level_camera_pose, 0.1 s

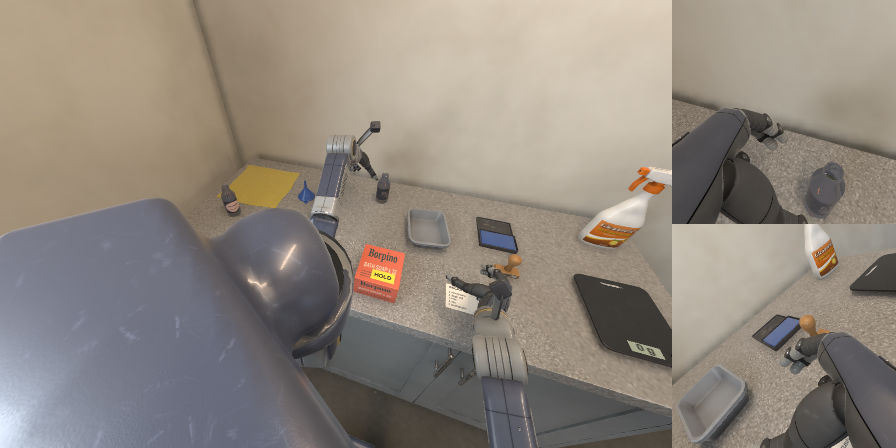R 324 508 355, -22 43 88, 97 0 24, 80, tips 15 0 124, 24 94 126, 7 94 125, -10 41 66, -22 39 60. L 116 456 751, 59 79 17, 28 0 -96, 80, tips 15 1 124, 23 -94 125, 6 -94 125, -10 -40 66, -21 -39 59. Camera 610, 0 69 72, 100 0 0
R581627339478543588597500524080t500500500i500500500m500500500r500500500l500500500 L529614438559579517528500404080t500500500i500500500m500500500r500500500l500500500

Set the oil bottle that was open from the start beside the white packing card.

Rl500500499 L530615438559579518529500404080r500500499l499500500
